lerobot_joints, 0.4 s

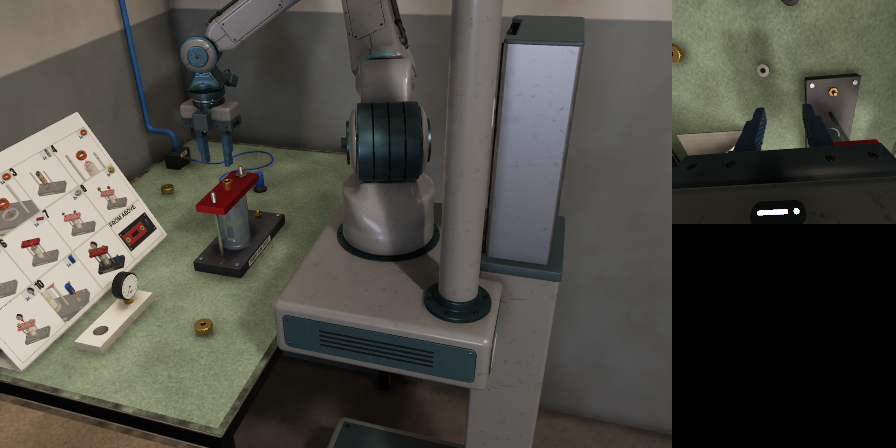R joints -108 -50 -116 111 -55 57 107, 485 -209 140, 1 1 -100, -100 -1 -1, 42. Torso joints 555. Base. Camera -163 836 671, 30 -81 -50, -95 -32 -5
{"j1.pos": -107.7, "j2.pos": -50.1, "j3.pos": -116.2, "j4.pos": 110.9, "j5.pos": -54.6, "j6.pos": 56.5, "j7.pos": 107.4, "grip.pos": 39, "t1.pos": 554.9, "forward.pos": 0.0, "left.pos": 0.0, "turn_left.pos": 0.0}

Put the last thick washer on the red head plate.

{"j1.pos": -114.6, "j2.pos": -60.2, "j3.pos": -124.7, "j4.pos": 102.3, "j5.pos": -61.7, "j6.pos": 53.3, "j7.pos": 107.4, "grip.pos": 39, "t1.pos": 555.0, "forward.pos": 0.0, "left.pos": -0.1, "turn_left.pos": 0.0}
